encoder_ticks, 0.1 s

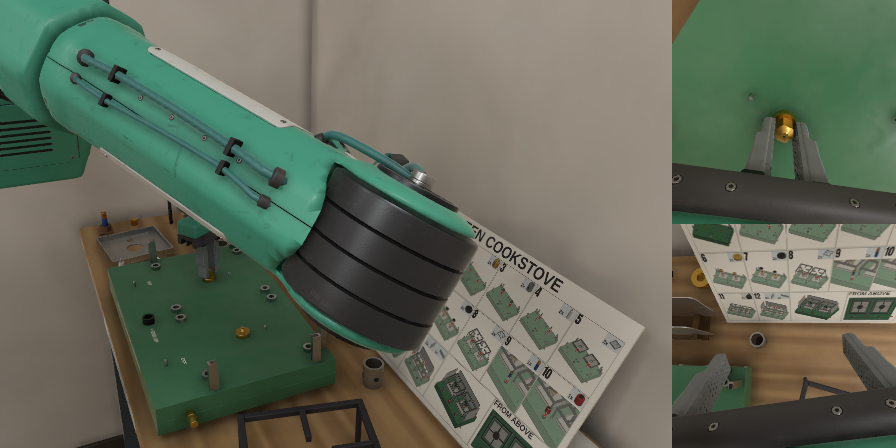R joints 58 65 -89 133 -152 67 -107, 480 -253 276, 54 7 -84, 13 -99 0, 110. L joints 22 45 -66 115 38 -82 3, 364 198 85, -1 -1 -100, -86 -50 1, 18. Torso joints 888. Base. Camera 32 -901 717, 45 79 -42, 87 -48 3
2706,2787,1038,3564,323,2808,831,110,2297,2561,1297,3358,2485,1110,2084,18,888,0,0,2048

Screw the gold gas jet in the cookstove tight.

2706,2787,1038,3564,323,2808,831,110,2301,2562,1292,3358,2488,1111,2064,0,888,0,0,2048
